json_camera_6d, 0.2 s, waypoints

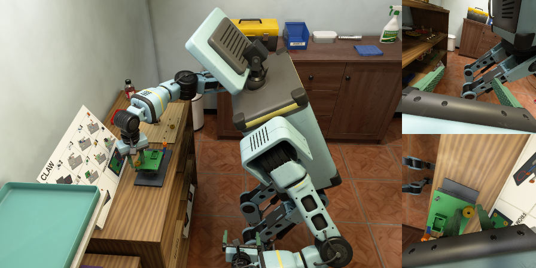R -255 115 1269, 5 77 64, -88 34 -34, 36. L 157 391 1227, 12 -40 91, 99 3 -12, 110. Base. Camera 1839, -4 -77 -63
{"right": {"position": [-0.255, 0.115, 1.269], "rotation": [0.475, 0.543, -0.693, -0.879, 0.340, -0.335], "gripper": 0.036}, "left": {"position": [0.157, 0.391, 1.227], "rotation": [-0.024, -0.916, -0.401, 0.993, 0.026, -0.119], "gripper": 0.110}, "base": [0.000, 0.000, 0.000]}

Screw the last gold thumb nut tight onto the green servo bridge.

{"right": {"position": [-0.255, 0.109, 1.266], "rotation": [0.476, 0.542, -0.693, -0.878, 0.341, -0.336], "gripper": 0.036}, "left": {"position": [0.157, 0.391, 1.227], "rotation": [-0.024, -0.916, -0.401, 0.993, 0.026, -0.119], "gripper": 0.110}, "base": [0.000, 0.000, 0.000]}
